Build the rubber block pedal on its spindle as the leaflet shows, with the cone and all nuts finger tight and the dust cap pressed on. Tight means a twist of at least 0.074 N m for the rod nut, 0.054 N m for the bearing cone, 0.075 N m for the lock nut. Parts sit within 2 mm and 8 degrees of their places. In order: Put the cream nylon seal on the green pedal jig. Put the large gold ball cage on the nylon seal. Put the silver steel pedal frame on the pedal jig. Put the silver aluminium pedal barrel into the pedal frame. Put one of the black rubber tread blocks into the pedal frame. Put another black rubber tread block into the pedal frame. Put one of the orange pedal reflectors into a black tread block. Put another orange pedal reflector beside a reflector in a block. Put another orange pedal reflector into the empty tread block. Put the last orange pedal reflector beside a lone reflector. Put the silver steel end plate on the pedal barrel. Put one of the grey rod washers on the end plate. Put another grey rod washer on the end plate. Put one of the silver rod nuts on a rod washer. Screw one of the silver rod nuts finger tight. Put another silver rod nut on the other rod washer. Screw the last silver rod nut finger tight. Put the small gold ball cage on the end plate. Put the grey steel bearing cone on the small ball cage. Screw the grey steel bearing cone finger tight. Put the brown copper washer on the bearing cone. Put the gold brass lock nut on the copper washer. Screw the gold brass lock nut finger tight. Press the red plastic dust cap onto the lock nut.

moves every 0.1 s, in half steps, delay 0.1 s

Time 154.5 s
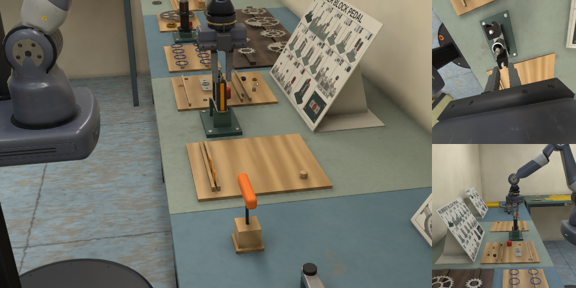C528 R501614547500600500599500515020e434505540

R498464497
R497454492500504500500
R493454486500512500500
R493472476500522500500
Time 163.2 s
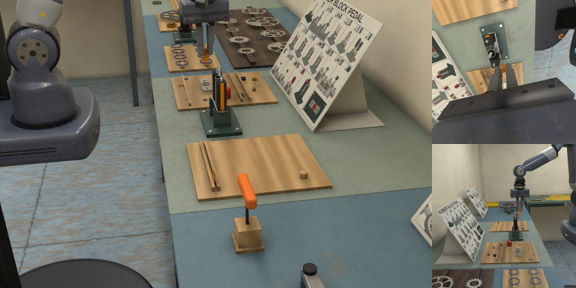C528 R492603563500600500403500476011e422500544

R527516515503510501500
R523514509502506499500
R515512504
R507510503
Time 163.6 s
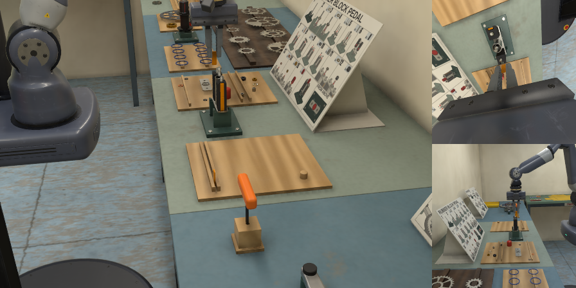C528 R497606567500600500401500484011e428502546

R502510499
R501508497
R501506497
R499508498
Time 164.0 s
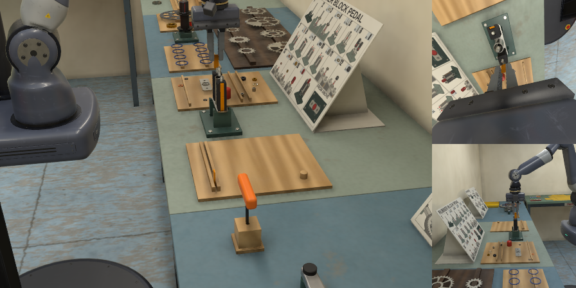C528 R498608567500600500401500484011e430503547

R499508498
hold
R499502498
hold
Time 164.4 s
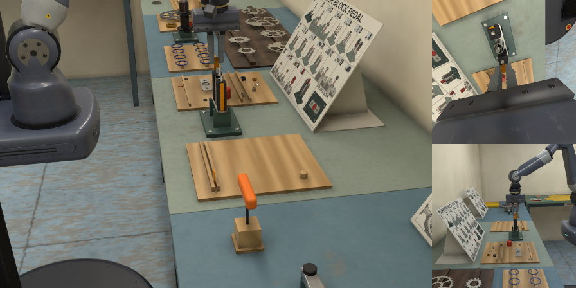C528 R498610567500600500401500484011e431504547

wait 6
R499498498
hold
hold
hold
hold
R502500499
R500500500
R498502501
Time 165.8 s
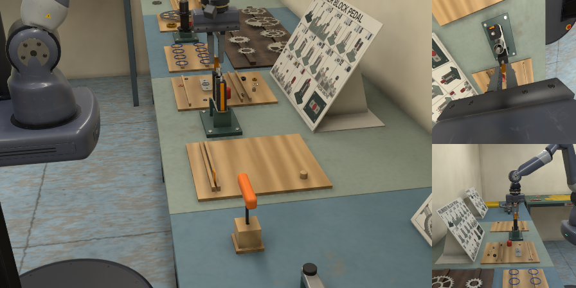C528 R498610567500600500401500484011e431504547

R497504499
R499504498
R501502497
hold
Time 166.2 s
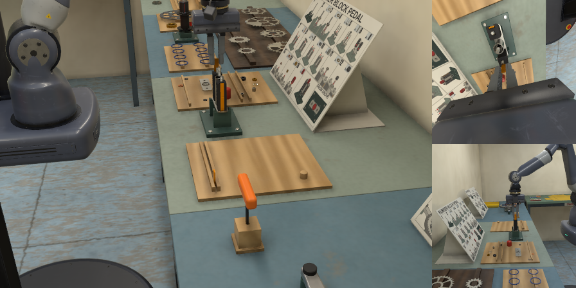C528 R498611567500600500401500484011e431504547

R500500500
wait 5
R499500498
R498502497
R498504497
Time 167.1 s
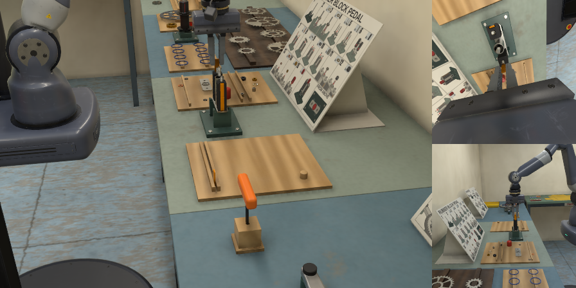C528 R498611567500600500401500484011e432504547

R499504498
hold
R499502498
hold
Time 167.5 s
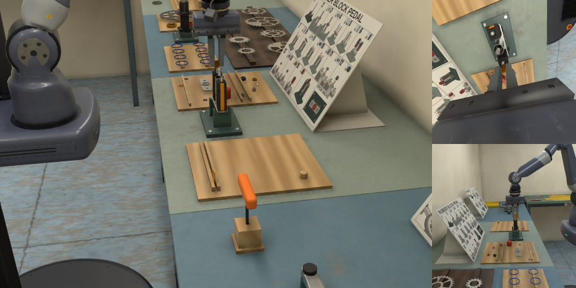C528 R498612567500600500401500484011e432504547

hold
hold
R499500498
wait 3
R499502498
R499504498
R499508498
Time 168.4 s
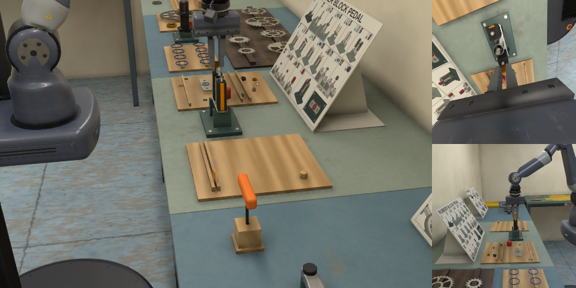C528 R498613567500600500401500484011e432504547

R499508498
R497506499
R497504499
R500502500
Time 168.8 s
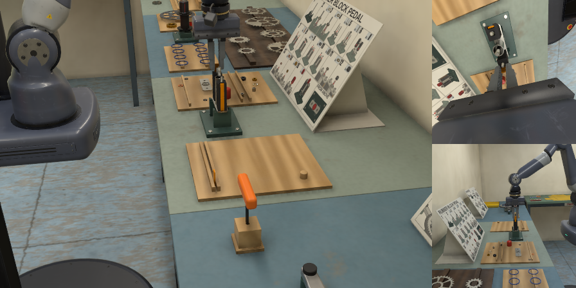C528 R498614567500600500401500484011e433505548

hold
hold
hold
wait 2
R499500498500500500509
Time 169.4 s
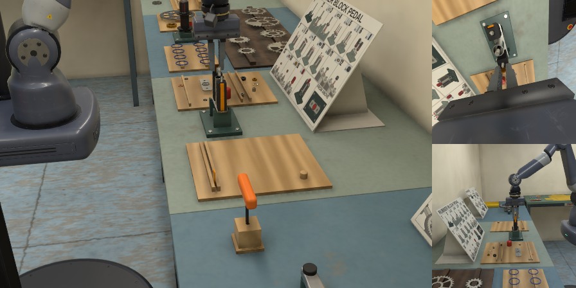C528 R498615567500600500401500484011e433505548

hold
hold
hold
hold
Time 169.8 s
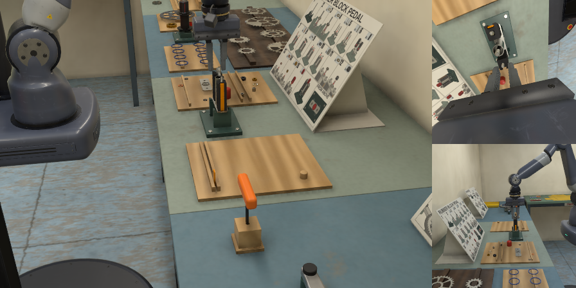C528 R498615567500600500401500484020e433505548

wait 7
R499492498
R498486497
R501474497
R501464497
R497460488500494500500
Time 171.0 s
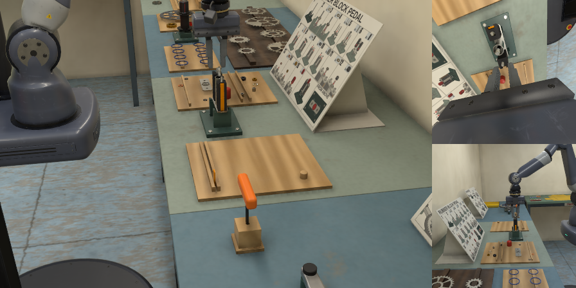C528 R498612566500600500401500484020e432504547

R492462477500484500500
R487476463500476500500
R485492452501470502500
R486498447500468500500
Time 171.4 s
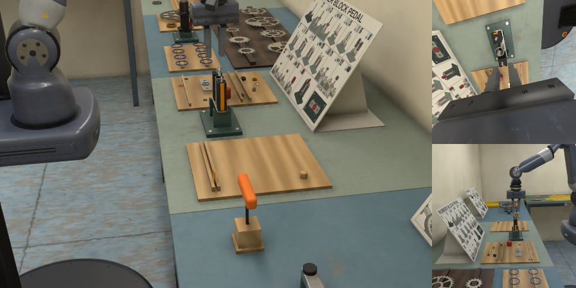C528 R497604562500600500404500474020e427502544

R486500447500468500500
R485498450500468500500
R486500451498468501500
R489504447498466501500
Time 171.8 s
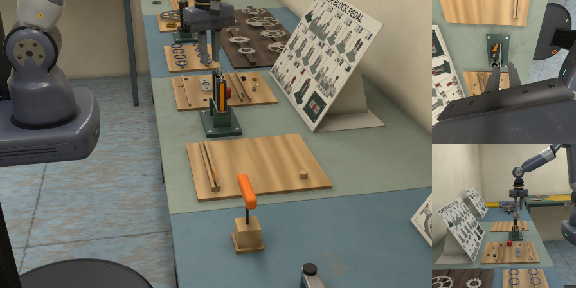C528 R494604552500600501412500453020e423500540

R491508441500466500500
R498512436500468500500
R501516434500468500500
R502518431500468500500
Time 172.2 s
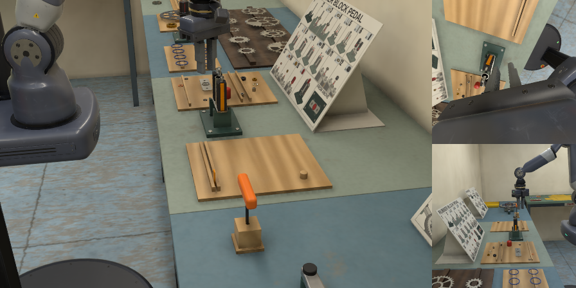C528 R492606538500600501428500430020e423500537

R502516428499468498500
R505516432497468499500
R507518435498466501500
R507520435500466500500
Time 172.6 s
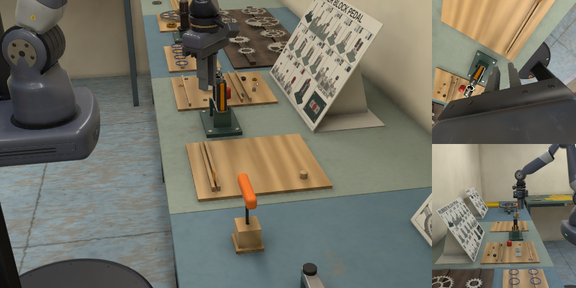C528 R493610523500600500448500415020e426501532

R505520432499468498500
R505520432499468498500
R504520435500468500500
R506518433498468501500
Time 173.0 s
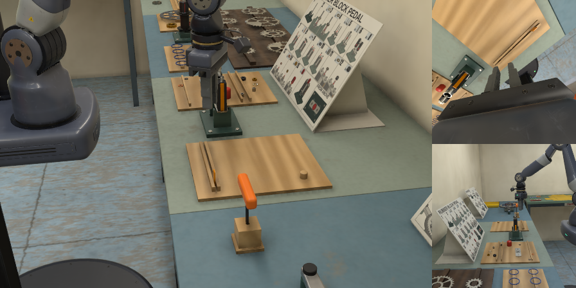C528 R495615508500600501471501404020e431504527

R507518432497466499504
R506520433499466498500
R504522435500468500500
R502528438500470500500
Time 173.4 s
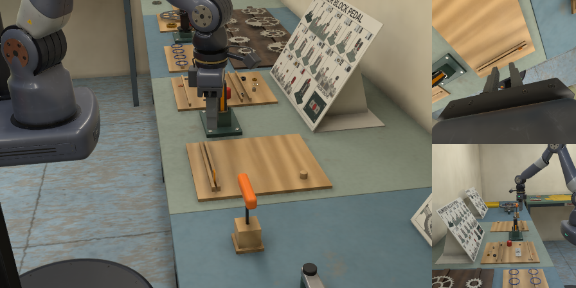C528 R496619493500600500496500400024e436507519

R499536445500474500500
R498546465497484499500
R500554486497494499500
R501550497500498500503
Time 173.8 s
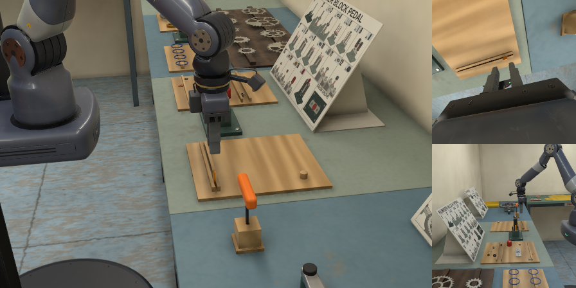C528 R497627482500600500515500401024e441512512

R500540500
R500530500499500498497
R498524501
R498518501500500500497
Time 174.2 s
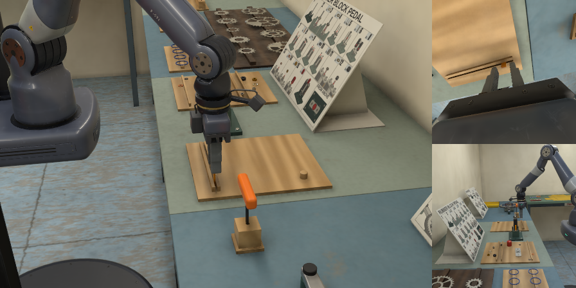C528 R497637482500600500516500401025e446516509

R498516501500500500497
R498512501
hold
hold
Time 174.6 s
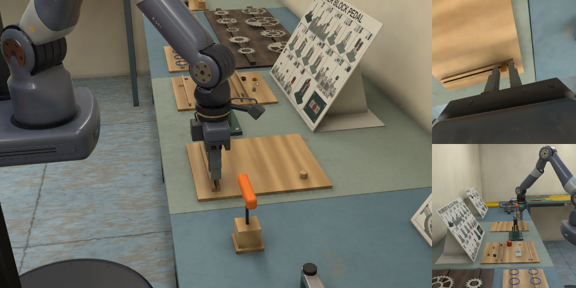C528 R497641482500600500516500401021e448518508

hold
hold
hold
R498500501
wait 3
R500498500500500500497
hold
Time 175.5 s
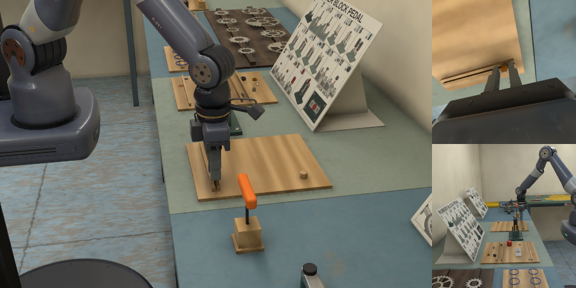C528 R497641482500600500516500401020e448518508

R498500501500500500497
hold
R497498499500500500497
hold
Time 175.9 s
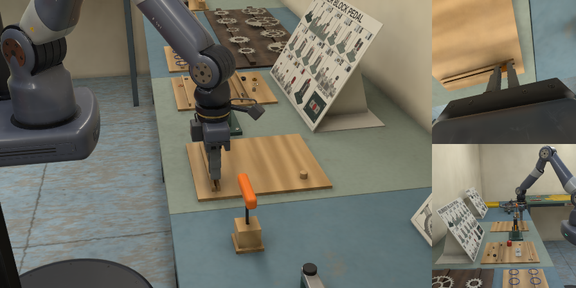C528 R497641482500600500516500401012e448518508

R500498500500500500497
hold
R498500501
hold
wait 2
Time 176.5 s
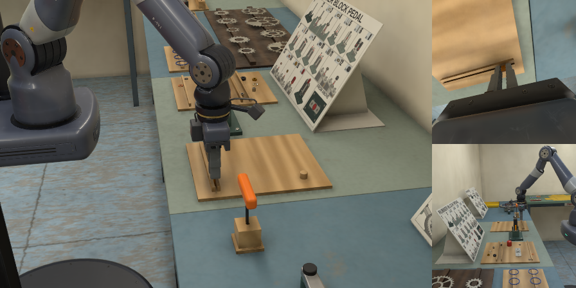C528 R497641482500600500516500401011e448518508

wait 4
R498494501
R498486501
R498476501
R498466501
R499452503
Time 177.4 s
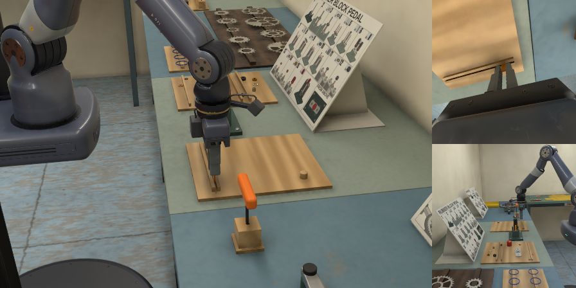C528 R497639482500600500516500401011e447517509

R498440508500504500500
R495440528500512500500
R492444549500520500500
R493452565500526500500
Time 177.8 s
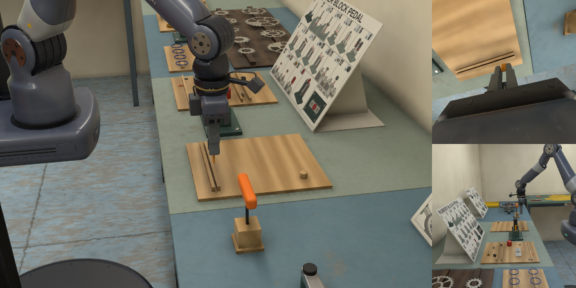C528 R496626485500600500511500401011e440511514

R494460574500530500500
R495462575501532502500
R496460577501532502500
R494460577502530499500
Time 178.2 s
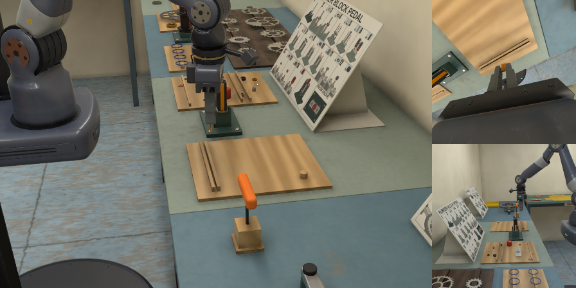C528 R495617500500600500489500401011e433505523

R489462577502530499500
R490462579500532500500
R494462577501532502500
R495472568503532501500
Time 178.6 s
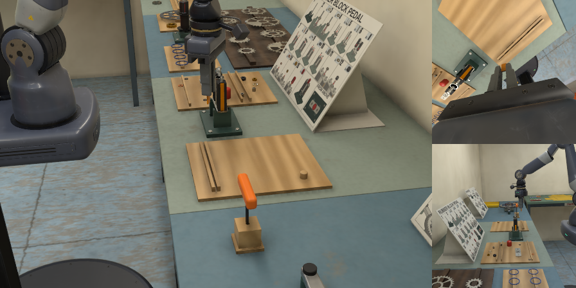C528 R494608517500600499466499406011e425501531

R496484558502532499500
R494492552500532500500
R496496548500532500500
R497496545502532499500
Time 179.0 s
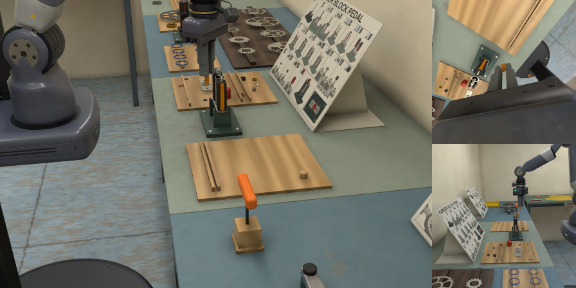C528 R493604531500600499444500417011e421500535

R495496547502534499500
R494494545501534502500
R495494547501532502500
R496494548502532499500
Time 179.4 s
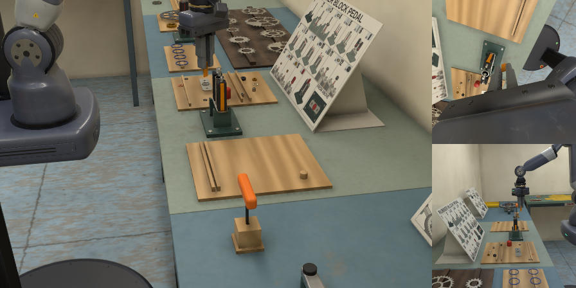C528 R492603540500600500427500432011e420500538

R495496549502532499500
R496496548500532500500
R499494549500532500500
R500496546500532500500
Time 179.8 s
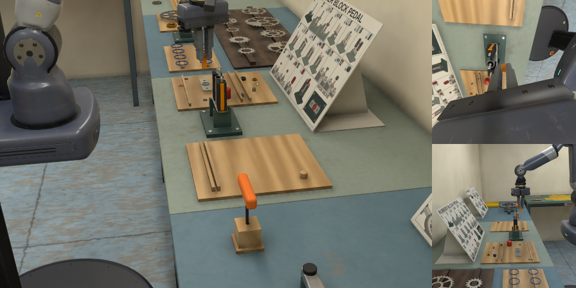C528 R491602553500600500411500454011e420499541

R499498544500532500500
R506504542502528499500
R517510537502522499500
R524514525501514502500
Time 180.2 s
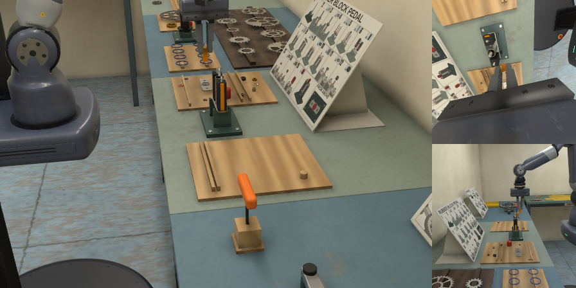C528 R492602563500600500403500476011e421500544

R526516514501508502500
R519516507502504499500
R512512504
R506510501
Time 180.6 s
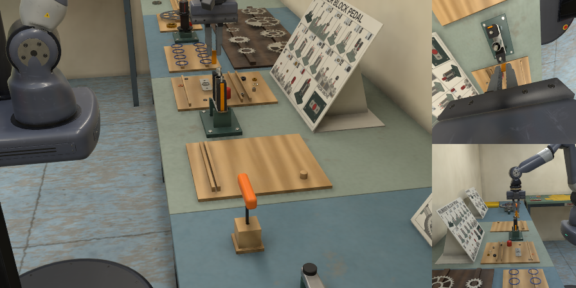C528 R497605567499600500401499484011e428502546

R503508498
R501508497
R499508498
R499506498
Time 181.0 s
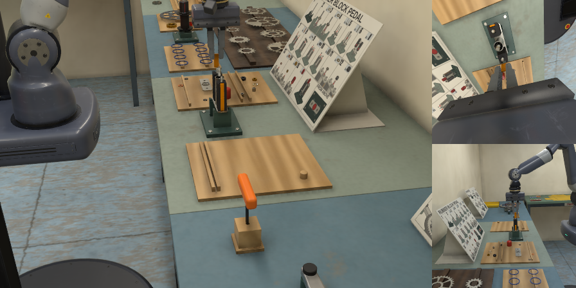C528 R498607567500600500401500484011e430503547

R499506498
R499504498
R499502498
hold
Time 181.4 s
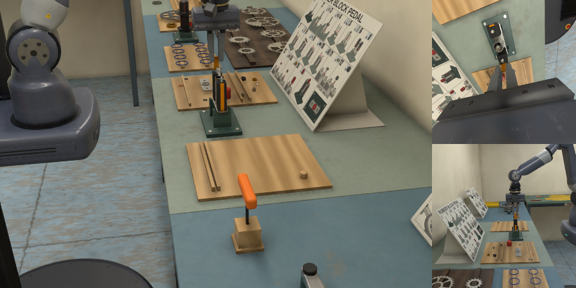C528 R498609567500600500401500484011e430504547

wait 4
R499500498
hold
R500502500
R500504500
R500504500
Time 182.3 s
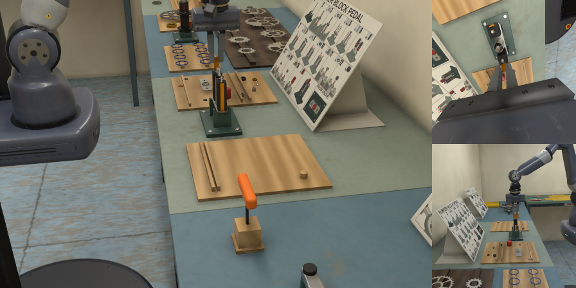C528 R498610567500600500401500484011e431504547

R497502499
hold
R496502498
hold
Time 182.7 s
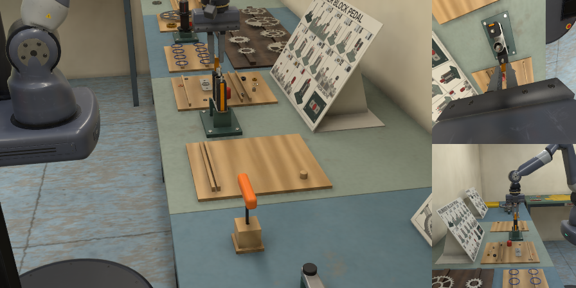C528 R498610567500600500401500484011e431504547

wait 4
R498502497
hold
R499502496
R499500496
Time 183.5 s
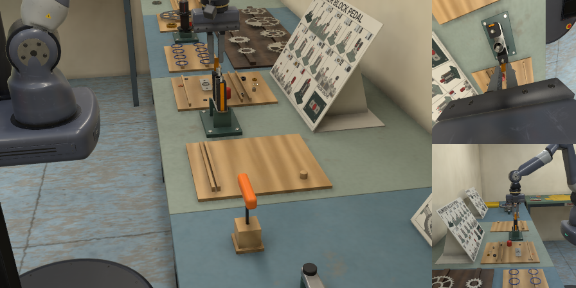C528 R498610567500600501401501484011e431504547

hold
R498498497
R499496498
hold
